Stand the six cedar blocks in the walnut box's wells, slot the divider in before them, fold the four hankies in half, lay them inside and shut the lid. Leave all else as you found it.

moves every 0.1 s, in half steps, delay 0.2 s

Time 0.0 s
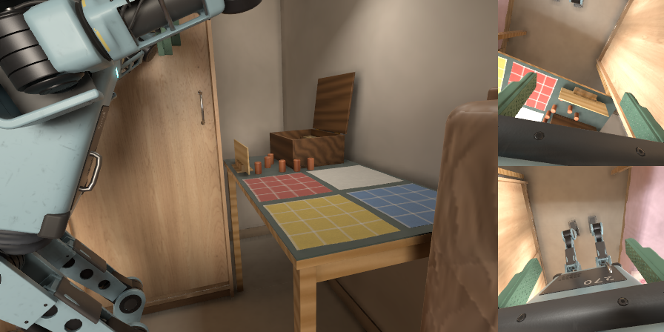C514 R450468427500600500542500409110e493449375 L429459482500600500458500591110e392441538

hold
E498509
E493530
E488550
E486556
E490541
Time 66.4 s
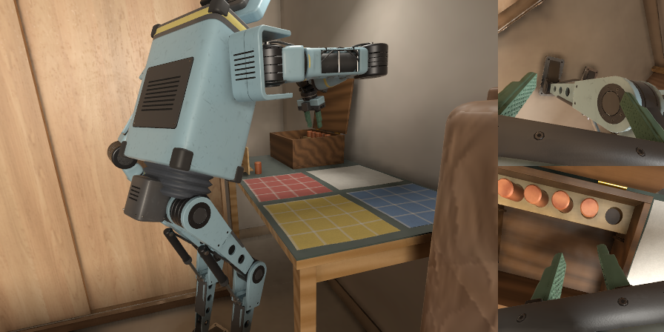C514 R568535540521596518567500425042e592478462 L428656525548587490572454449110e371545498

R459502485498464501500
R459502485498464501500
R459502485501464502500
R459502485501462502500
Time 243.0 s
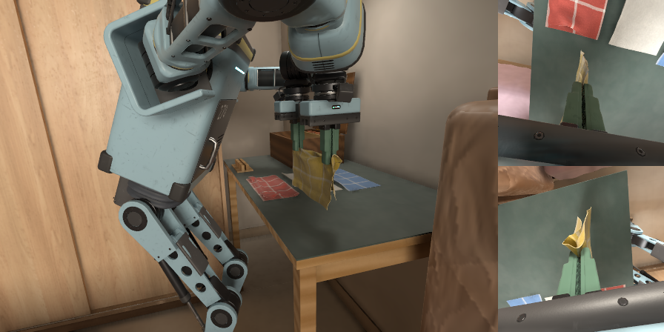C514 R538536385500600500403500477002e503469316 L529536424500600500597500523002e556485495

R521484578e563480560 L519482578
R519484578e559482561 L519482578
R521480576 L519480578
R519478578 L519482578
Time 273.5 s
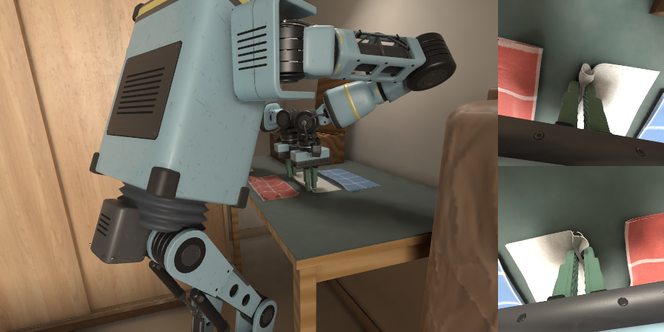C514 R543574448503600501403504476005e598487406 L534574487503600501597497523003e472510534

R510506501 L505508501
R510506501500500500495 L506508503
hold
hold
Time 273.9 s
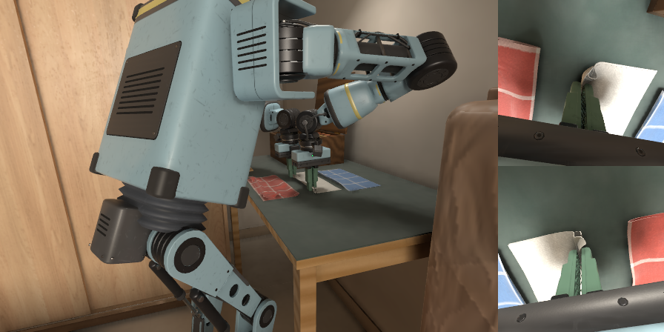C514 R544574448503600501403503476002e598486406 L535574487504600501597496523003e472510534

hold
R507498500 L504502502
R510492501 L505494501
R507486500e498484501 L506488503
R504480500 L505482504
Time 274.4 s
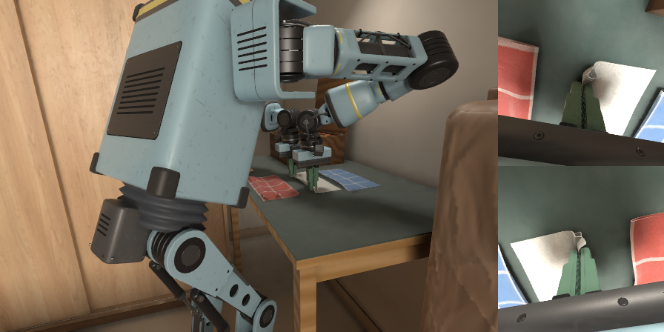C514 R545574448503600501403503476002e598486405 L535574487503600500597497523003e473510534

R507468505 L509470507
R515460510499500498500 L515460510
R520452514 L519454512
R520450514 L520454514
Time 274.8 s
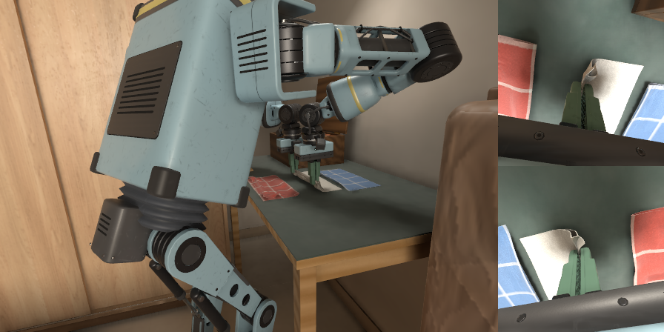C514 R546568449503600501403503476002e599482404 L537569488504600501597496523003e473508534

R520452514 L518454515502500499500
R520454514502500499500e499466487 L517454513
R519454512e497466488 L517454513
R519454512 L518454515
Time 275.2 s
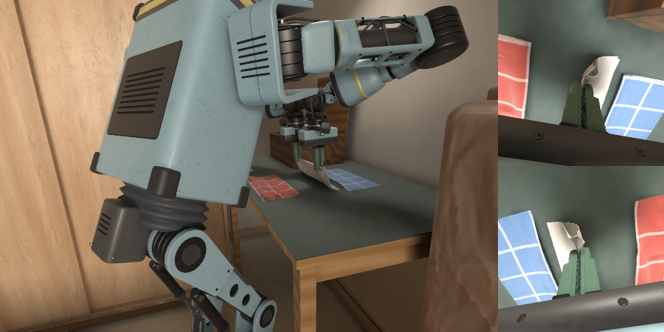C514 R551558452504600501403504476002e599475401 L541559491504600501597496523003e475503535

R517456513499502498500 L520454514499500498500
R518456515 L520454514
R518448519501500497500 L516444519501500497500
R518436522500500496500 L516436523502500496500
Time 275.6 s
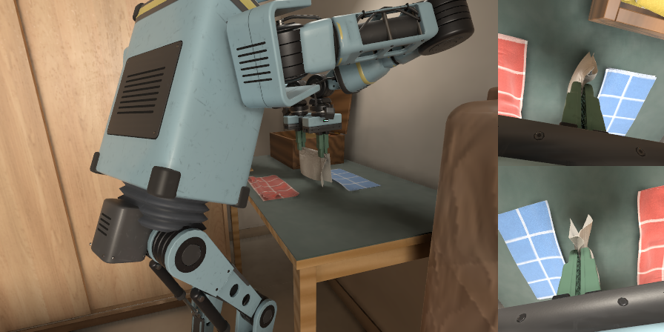C514 R554548455505600501403505477002e599469398 L545549494505600501597495523003e477497535

R517432525500500496500e490458503 L516432528502500496500e500458507
R518432527501500495500e490458503 L516434528501500495500e500456507
R516432528501500495500e490460503 L514434529501500495500
R515434526500500496500 L514434529
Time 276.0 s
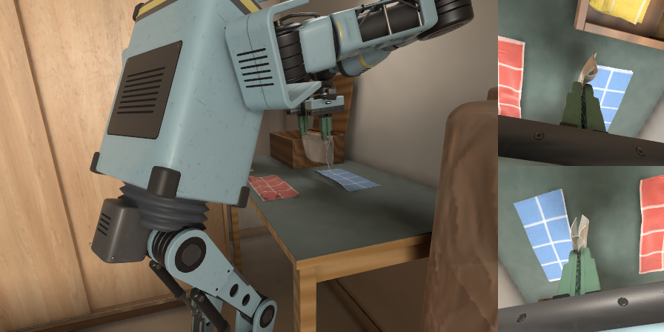C514 R558534460507600502403507477002e598462397 L548535499508600502597492523003e478490536

R515434526500500496500 L514432529502500496500
R515438530501500495500 L515436530501500495500
R516454555503500494500 L515454554501500495500
R517474580502500492500 L514474580502498492500
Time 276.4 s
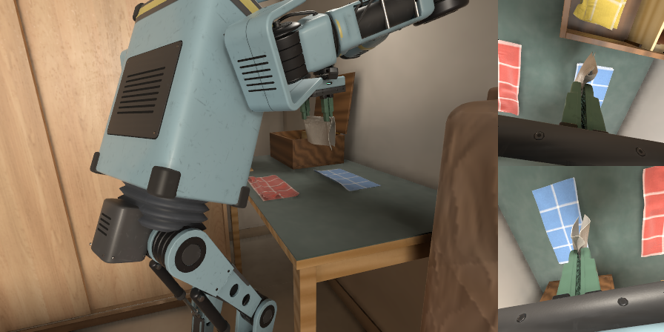C514 R562520466511599503403511477002e595454399 L552520505511599503597489523003e478482537

R516486595499500491500e476482579 L516486595502498492500
R515488598502500492500 L517486597502500492500
R515486593504500491500 L516484595502500492500
R516486590504500491500 L515482593504500491500
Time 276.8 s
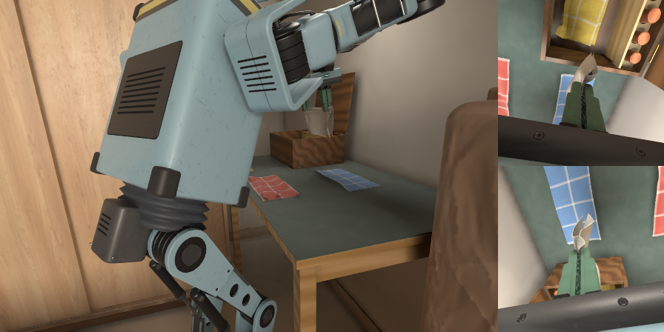C514 R565514483516599503404516477002e592450410 L555515522516599504596484523003e474478540

R517486592502500492500 L515482593504500491500
R515488593502500492500 L515484593502500492500e493484504
R506494585503500494500 L506490585501500495500
R497498574 L494496573
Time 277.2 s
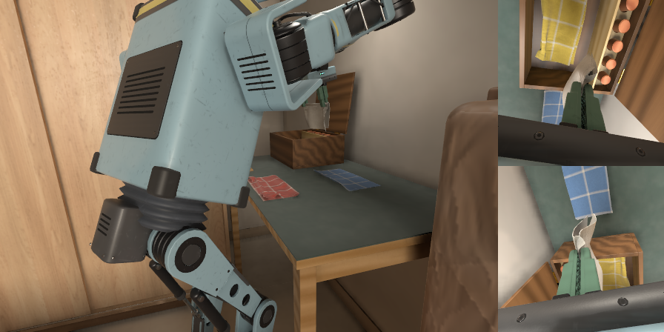C514 R568511502521598505405522477002e585449426 L558511542522597505595477523003e471477542

R492500570 L491500568
R491502568501500497500 L492502570502500499500
R491504568 L492502570
R491502568501500497500 L489502569
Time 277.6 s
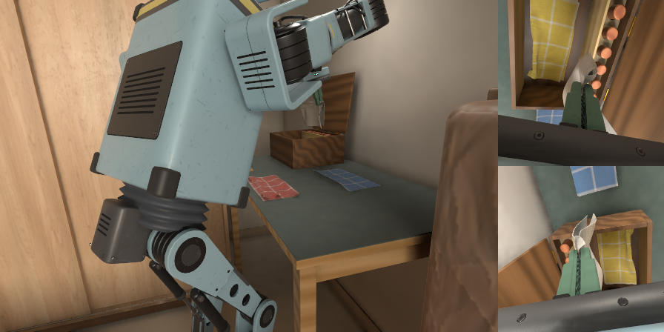C514 R567510519523597506406524477002e577452440 L558510558524597505594476522003e470475543

R490500566 L489500569501498497500
R491500561502500496500 L491502563
R497510539 L495512540503500498500
R505522513 L502522515503500498500
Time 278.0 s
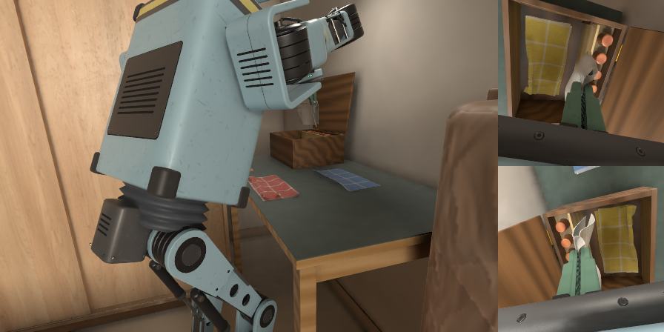C514 R565510533524597506406525477002e566455452 L555510573525597505594474523003e471474542

R509528499501500497500 L505526504
R508528498501500497500 L504524500501500497500
R503518498 L503516501
hold
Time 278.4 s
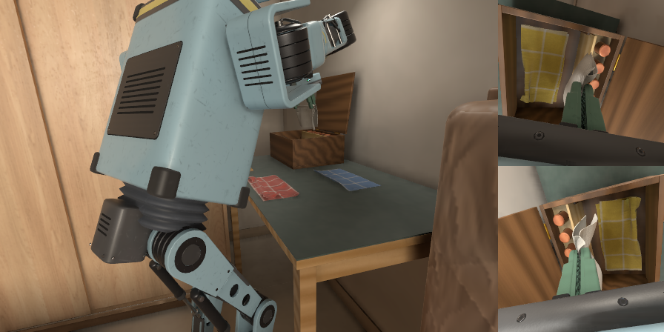C514 R566514536526596507406527477002e563458456 L556515576526596506594473522003e472476541

hold
hold
hold
R502500499499500498500
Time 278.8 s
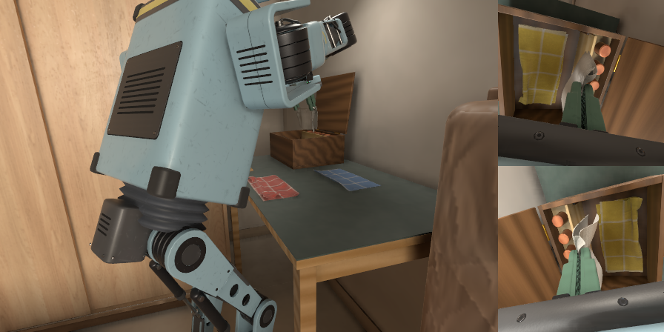C514 R566516536526596507406527477002e563459456 L556516576527596506593472522003e472477542

hold
hold
hold
hold
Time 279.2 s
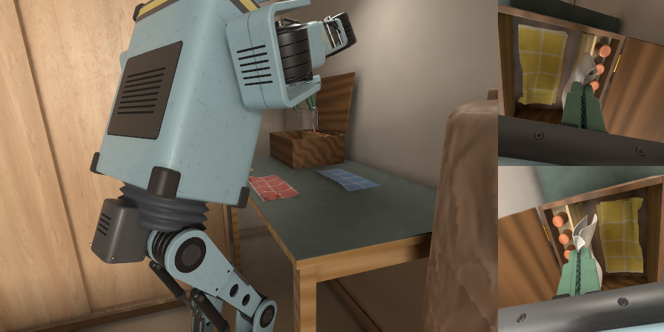C514 R566516536526596507407527477002e563459456 L556516576527596506593472522003e472477542

hold
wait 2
R505522501501500497500 L501522502502500499500
R508546502e500512504 L504546502501500497500
R509558504500500496500e500522504 L504558502502500496500
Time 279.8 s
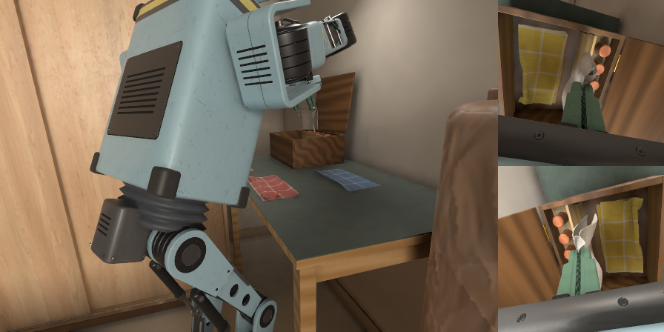C514 R566516536527596507407528477002e563459456 L556516576527596506593472522003e472477542

R509556504501500495500e501524506 L505556504501500495500
R511554503501500495500 L506554503501498495500
R515554503500500493500 L510556501501498495500
R519554505502500492500 L514552501501500495500
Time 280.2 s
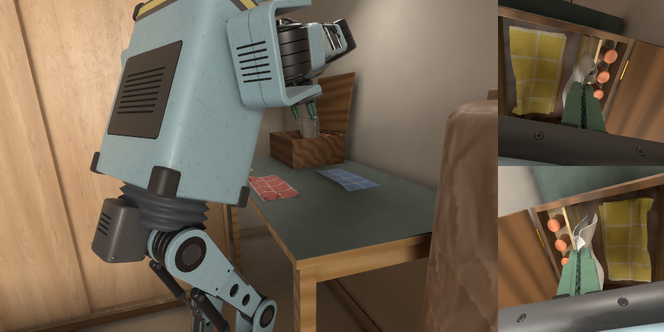C514 R568527537530595507407530477002e563463457 L557528577530595507592469522003e470483543

R517556506503500494500 L515552503501500495500
R517554506501500495500 L514552504503500494500
R516550504501500495500 L512550505503500494500e501522497
R508538502 L506536503e501512497
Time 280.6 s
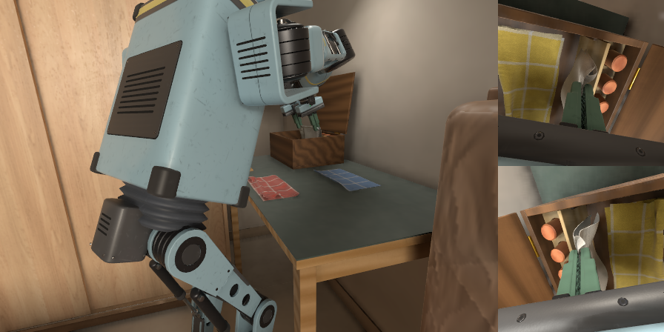C514 R571539538534594508409535478002e563470459 L560540577534594508591465522003e470490542

R503522501501500497500 L501524502
R500512500 L500516500
R496516498 L497518499
R492512498499500503500 L493514500499500503500
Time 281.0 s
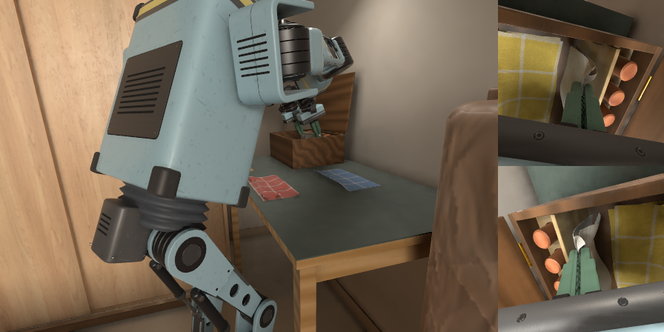C514 R573546539536593509410537478002e562474460 L561547577536593509590463522003e470493541

R484510496498500508500 L485512497497500506500
R479508496499500510500 L481508495498500508500
R478508494498500508500 L481508495499500510500
R478506494498500508500 L481508495499500510500
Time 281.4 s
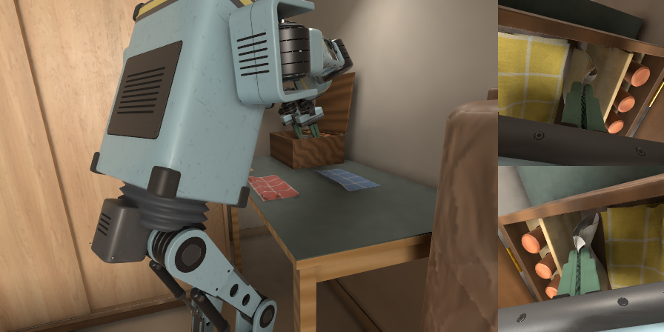C514 R570549538533594508409534478002e562476460 L559550577533594508591466522003e470495541

R478508494496500509500 L481510495496500509500
R480512493497502511500 L479512496497500511500
R478518494497502511500 L479514496498500513500
R478520494498500513500 L479516496498500513500
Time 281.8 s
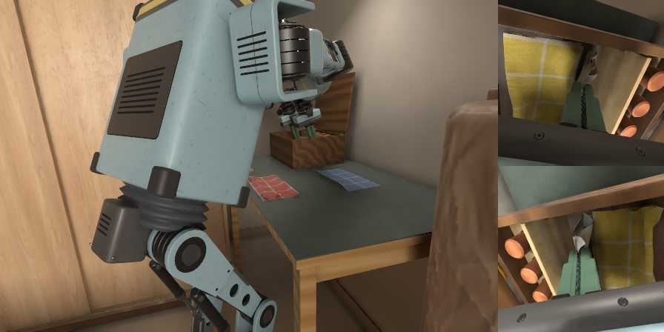C514 R566550537526596506407527477002e562477460 L555552576527596506593473523003e469495542

R478520494498500513500 L480516498497500511500
R478518494497500511500 L479518496495500512500
R478518494495500512500 L481518495496500514500
R478518494496500514500 L482516497498500513500
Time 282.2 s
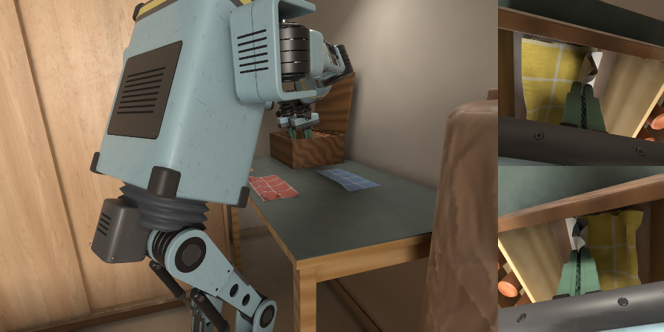C514 R561554536518598505404518477002e563480460 L550555575518598504596481523003e470496541

R481518495498500513500 L484514496498500513500
R481516495497500511500 L482516497498500513500
R481514495497500511500 L482516497498500513500
R481516495496500514500 L482516497497500511500
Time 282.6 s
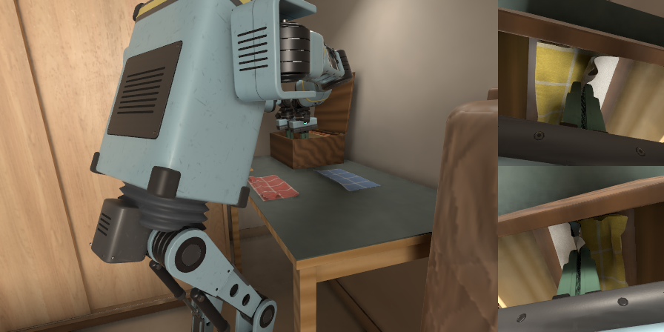C514 R557558535509600502403509477002e563483460 L547559574509600502597491523003e472496540

R484516496498500513500 L484512496497500511500
R489512497 L489508497498500508500
R497504499498500501500
hold
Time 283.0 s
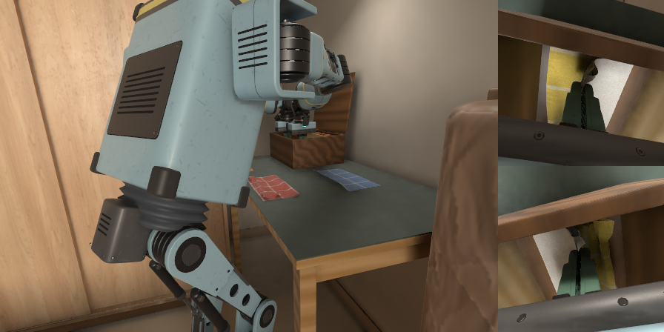C514 R553561534500600501403500477002e562486460 L543562573501600500597499523003e475497538

hold
hold
R497500499501500502514 L497500499500500500506
R495498499501500502512 L495498499500500500511
R492498498500500500500 L492498498
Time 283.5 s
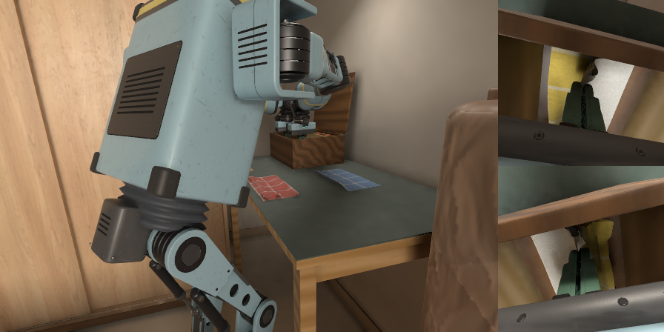C514 R553562534500600500403500477002e562487460 L543562573500600500597500523003e475497537

R492498498500500500505 L492498498500500500507
R492500498 L490500499
R493500500500500500513 L492500498500500500507
R492498498 L492500498
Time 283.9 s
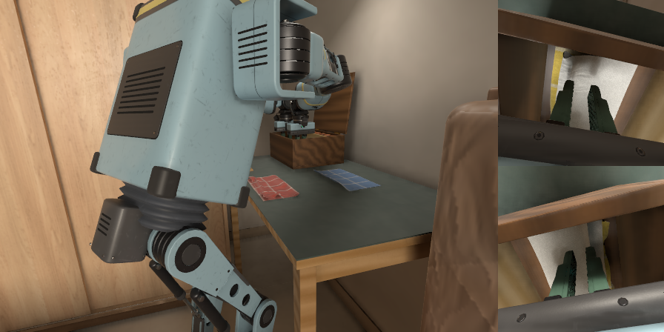C514 R551561533500600500403500477015e562486460 L541561573500600500597500523021e472497539

R492498498 L494498497
R495498499 L496496498
R497492499 L500492500
R503468501 L504470502
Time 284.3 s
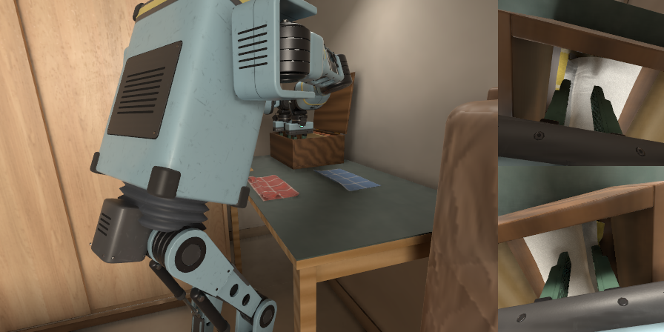C514 R550561533500600500403500477028e563486459 L539561572500600500597500523028e469498541

R507442500 L506446503
R507430500 L505430501
R507432500 L504432500e501460506
R507432500 L505432501
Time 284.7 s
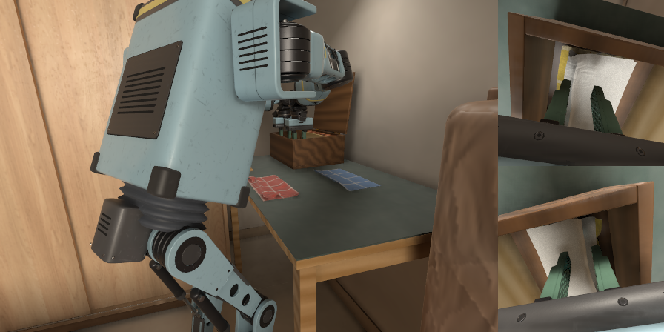C514 R550554533500600500403500477028e564482459 L540555573500600500597500523028e469495542

R507434500 L505436501
R504458500 L504460500
L500486500
hold
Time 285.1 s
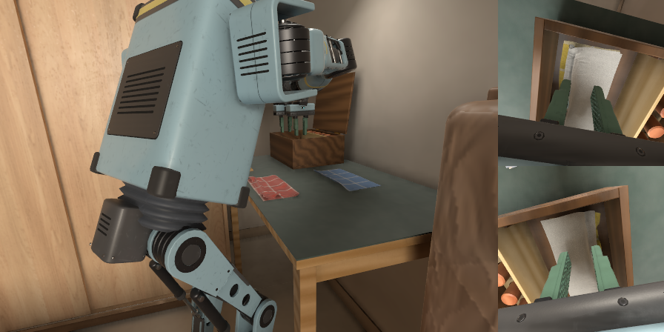C514 R551540533500600500403500477028e565474458 L541540573500600500597500523028e470487543

hold
R508500463500500500514 L510498462500500500514
R517498425 L520498423
R524496407e574474429 L522496404
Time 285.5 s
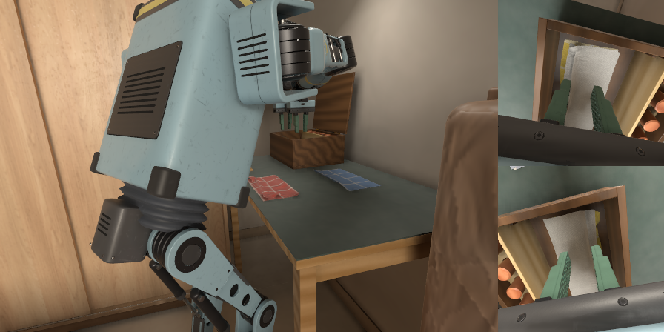C514 R552538533500600500403500477028e565474458 L541539573500600500597500523028e470486543

R523496408e564474428 L521496405
R519496410e557478427 L518496408
R519496410 L519498410
R521496409 L522496406
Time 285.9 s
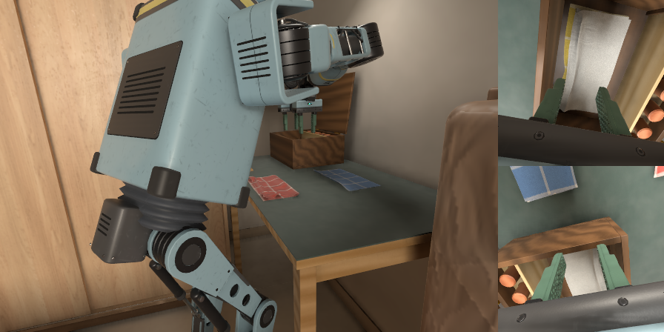C514 R556538516500600501403500477042e579469444 L545538555500600501597500523042e469488543

R523498408 L523496405e522500482
R523504408 L525502409e529500478
R525510409499500498500 L526510413e530508473
R525510411 L527514412499500498500e533510469
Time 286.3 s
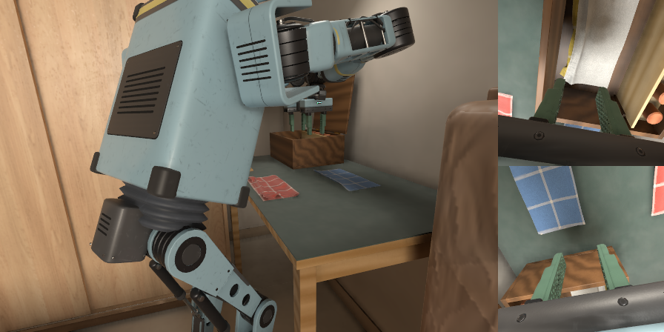C514 R560537497500600501403500477042e590466427 L550537535500600500597500523042e473489540

R523510412 L527512412
R525512411499500498500 L526516410501500497500
R524516414 L524520414
R520536431 L520536431
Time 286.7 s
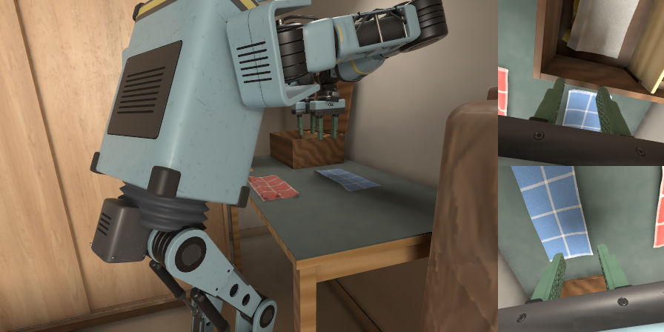C514 R565539478501600501403501477042e596466409 L556539516501600500597499523042e480490534

R515558447499500498500e507524457 L515556450
R514568457e506526466 L513568460499500498500
R513568460e503530470 L513568462
R512566458e502530468 L513566462501500497500
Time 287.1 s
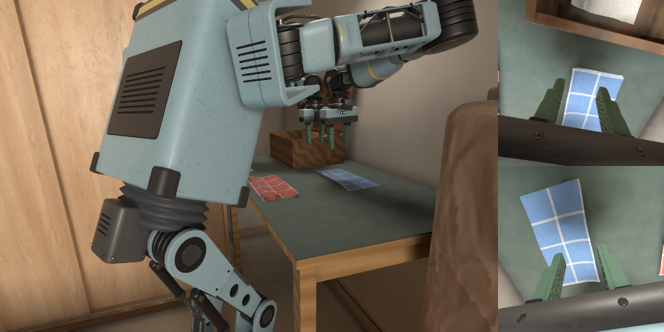C514 R570547462502600501403502477042e599470395 L560547501502600501597498524042e486495526

R511564459501500497500 L510564462
R507550473 L506550475
R503534489 L502532492
R502526499 L500526500
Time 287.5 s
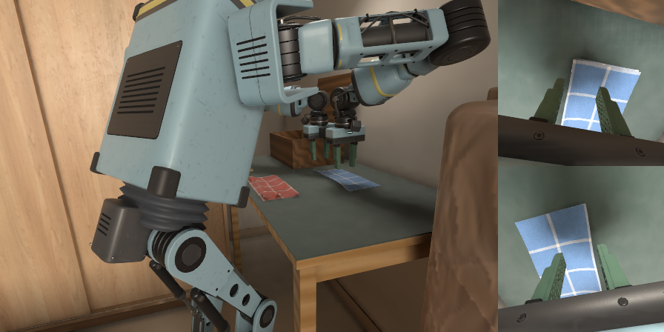C514 R572561453503600501403503477042e600476388 L562562493503600501597497524042e489503520

R500524500 L499524498
R502514499 L501514497
hold
hold
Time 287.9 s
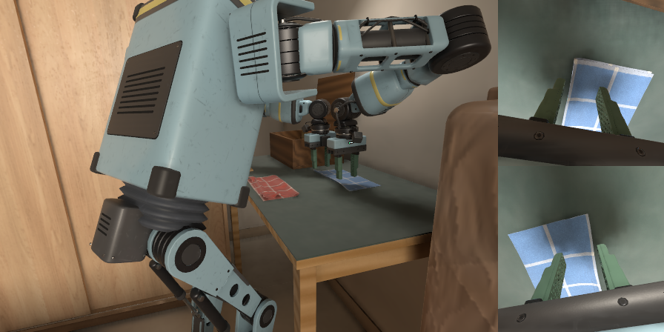C514 R573567452504600501403504477042e600480388 L563568491503600501597497523042e489506518

hold
R499512498 L502512499
R499524494 L505524497
R501526495 L504526495
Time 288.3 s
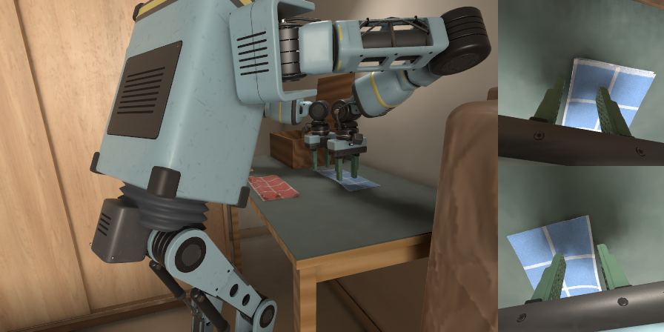C514 R573568452504600501403504477042e600480388 L563569491503600501597497523042e489506517

R502518499 L502518499
R499514503 L500514500
R499514503 L500512500
R500510500
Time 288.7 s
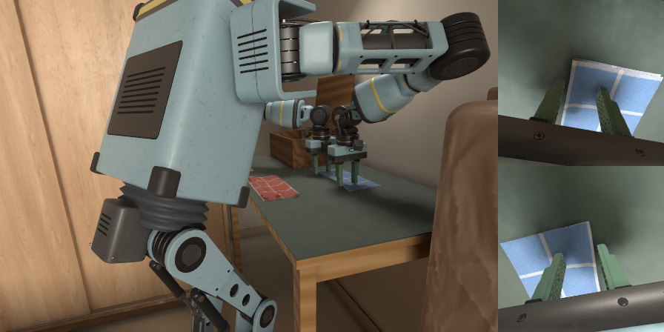C514 R573573451504600501403504477042e600482388 L564573491503600501597497524042e490508515

R502504499500500500495 L500506500500500500495
L502506499
R505502501500500500495 L504506500499500498495
R507504500 L507506500
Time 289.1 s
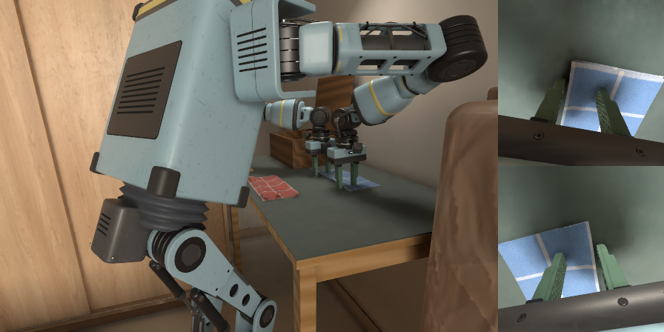C514 R573574451503600501403504476037e600483389 L563574491503600501597497523037e490509515

R507504500500500500494 L505506501500500500494
R507504500 L508506502
R507504500500500500496 L507506500500500500496
R509504499
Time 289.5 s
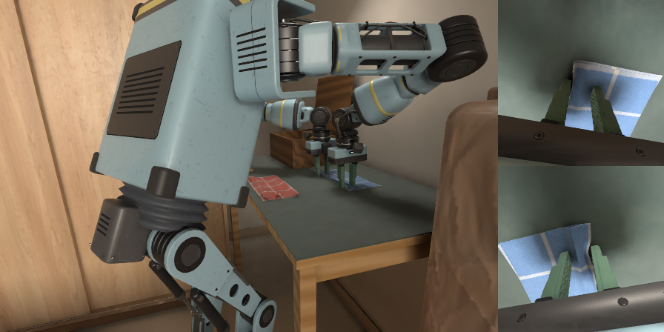C514 R573574451503600501403504476026e600483389 L564574491503600501597497523026e490509514

R507504500500502500495 L504506500500500500495
R507504500 L505504501
R507504500500500500495 L505504501500500500496
R509504499 L505504501
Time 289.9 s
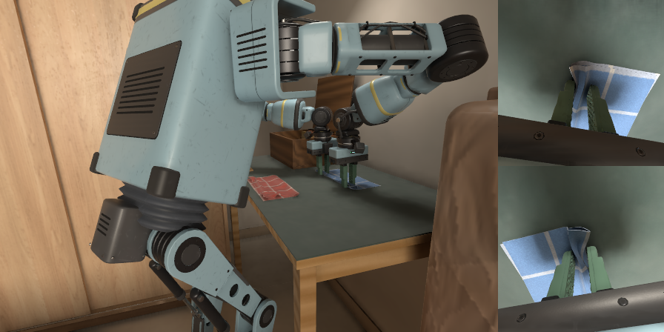C514 R574574452504600501403504477018e600483388 L565574491503600501597496523017e491509514

R507504500500500500496 L505504501500500500496
hold
R505504501498500501497e501492506 L506506503500500500497
R508504502 L506506503
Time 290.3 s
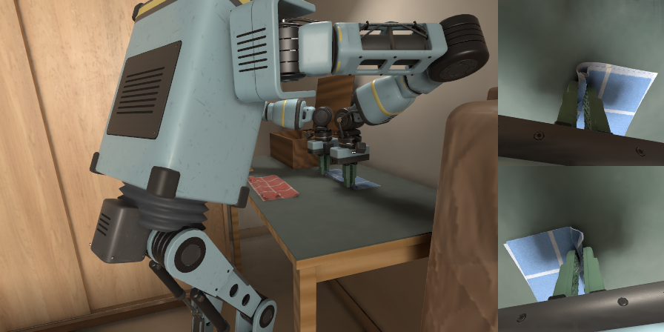C514 R575574452503600501403504477008e600483388 L566574491503600501597496523009e491508513

R508504502 L506506503
R508504502 L507506505
R507504500 L507506505
hold
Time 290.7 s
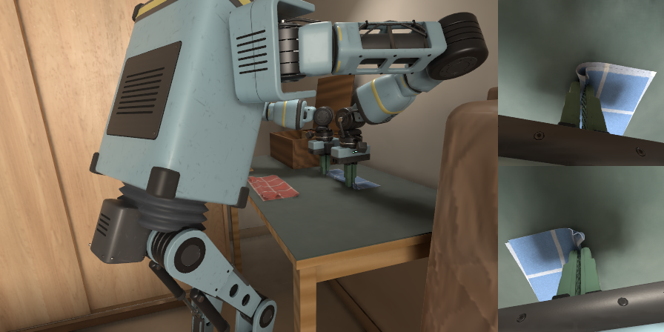C514 R576574452503600501403503476003e600482389 L567574491503600501597497523005e492508512

L505506504
R504504500
hold
hold
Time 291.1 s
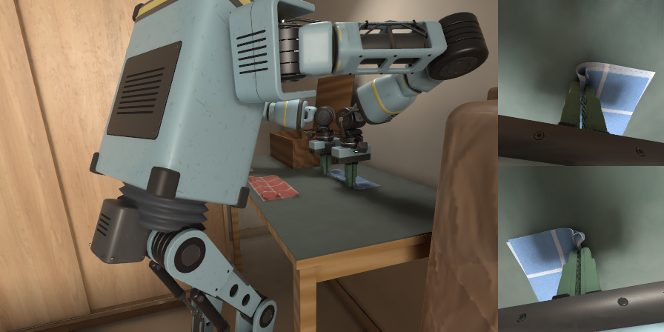C514 R576574452503600501403503477003e600482389 L567574491503600501597497523004e492508511

R504498500 L502500503
R504490500 L502492503e500488504
R502486499 L502486503500500500495
R500480500 L502480503
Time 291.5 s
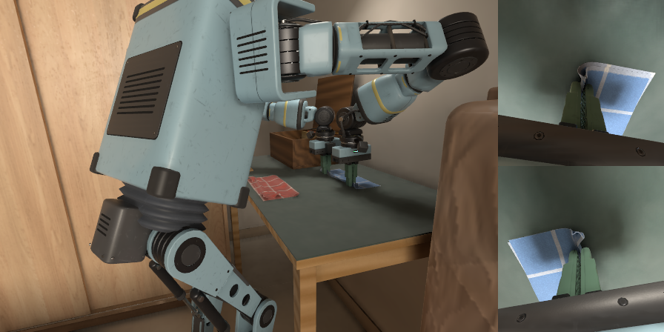C514 R577574452503600501403503477003e600482389 L568574491503600501597497523003e492508511

R503466501501500497500 L502468503501500497500
R506448503501500495500 L507450508501500495500
R506442506502500492500 L508442509503500494500
R509442507502500492500 L507440508503500494500
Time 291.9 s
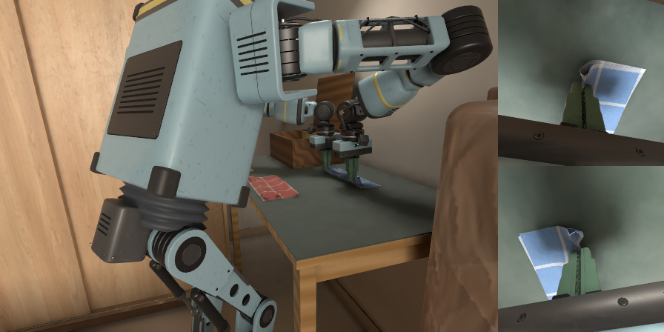C514 R577567452504600501403505477003e600480387 L568568492505600501597495523002e492505513

R509444507500500493500 L504440507501500495500
R510442508500500493500 L507440508500500493500
R510444508500500493500e497470499 L507440508500500493500
R508442509501500495500e497468499 L506440510501500495500e497468515
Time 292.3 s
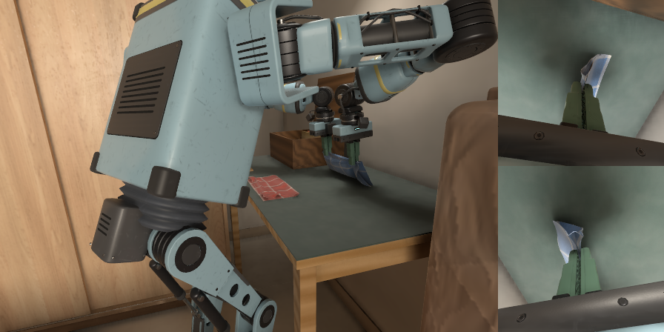C514 R579555454510599503403510477002e600475385 L570555493510599502597490523002e491499517

R502438520501500495500 L503438521501500495500e494462522
R496432533501500495500 L498436532501500495500
R492432537500500496500 L493436536501500495500
R492430537500500496500 L492434535
